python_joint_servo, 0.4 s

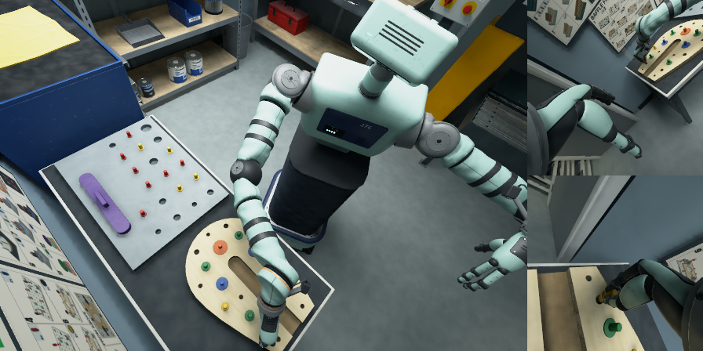R joints 79 20 -42 56 57 -77 53, 713 -36 66, 0 0 -100, 98 21 0, 4, tips 13 29 105, 18 45 106, 3 46 106. L joints 50 79 8 119 131 -118 61, 459 307 322, 0 0 -100, -91 42 0, 81, tips 13 10 103, 18 -89 104, 3 -90 105. Torso joints 155. Base. Camera 743 -134 794, -54 -8 -84, -34 93 13
right.servo_j([1.375, 0.341, -0.732, 0.974, 0.999, -1.344, 0.931])
right.gripper.move(0.004)
right.move_thumb(0.013, 0.029, 0.105)
right.move_index(0.018, 0.045, 0.106)
right.move_middle(0.003, 0.046, 0.106)
left.servo_j([0.876, 1.387, 0.144, 2.085, 2.278, -2.056, 1.072])
left.gripper.move(0.081)
left.move_thumb(0.013, 0.010, 0.103)
left.move_index(0.018, -0.089, 0.104)
left.move_middle(0.003, -0.090, 0.105)
torso.move(0.155)
base.move(0.000, 0.000, 0.000)

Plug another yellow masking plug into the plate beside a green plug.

right.servo_j([1.377, 0.340, -0.732, 0.971, 0.999, -1.343, 0.930])
right.gripper.move(0.000)
right.move_thumb(0.014, 0.036, 0.103)
right.move_index(0.018, 0.040, 0.104)
right.move_middle(0.004, 0.044, 0.104)
